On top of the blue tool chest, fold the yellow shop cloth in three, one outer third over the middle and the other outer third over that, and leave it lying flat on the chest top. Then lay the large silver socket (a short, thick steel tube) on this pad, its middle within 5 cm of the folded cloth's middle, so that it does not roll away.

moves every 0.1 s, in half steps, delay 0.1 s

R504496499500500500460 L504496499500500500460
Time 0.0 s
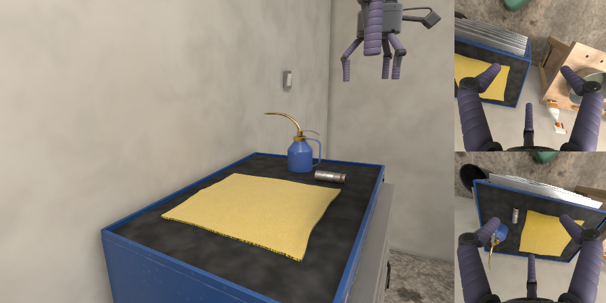C514 R587505407500600500520500402102e668413392 L552497310500600500520500402102e633430275

R495502504503492501460 L505502509504496499460
R481510511508478499460 L507512527509488497460
R462522524513466500500 L510526554513482495500
R444534534516460499460 L514540576514478493460
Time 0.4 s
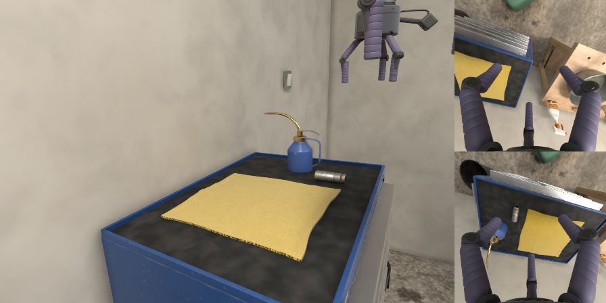C514 R586506408500600502526502403093e667413392 L553498312501600502523502403094e632430275

R430544543516458499460 L517550596516476492460
R418550550516456499472 L518556612516476492476
R411554554517456500500 L521560622519476493500
R408556558517456500500 L521564626519476493500
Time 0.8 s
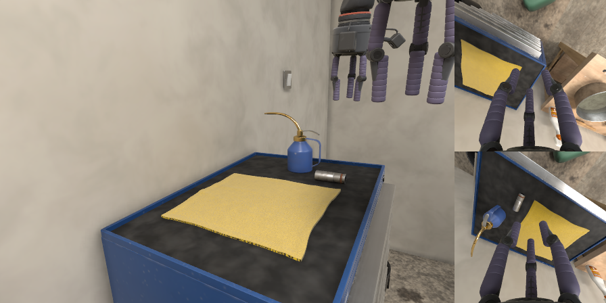C514 R572514416500599512550510414038e652418395 L555508330505599512538510408044e629434282

R408556558517456500500 L521566626519476493500
R406556558517456500500 L521566626516476492500
R406556558517456500500 L521566628516476492500
R405558556517456500500 L521564628517476494500
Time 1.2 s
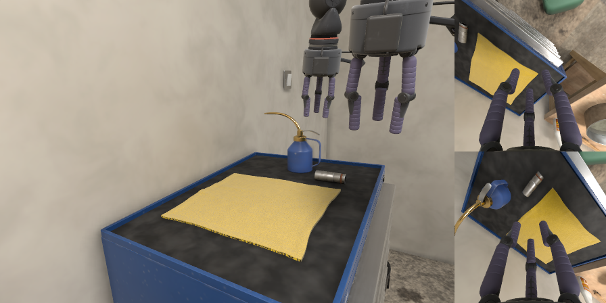C514 R559523425497598519567516428038e641424398 L557518348506598521548515414044e627438289

R406556558517456500500 L521564628519476493500
R406556558518456502500 L523566627519476493500
R406556558518458502500 L521564626519476493500
R403556557518456502500 L521564626519476493500
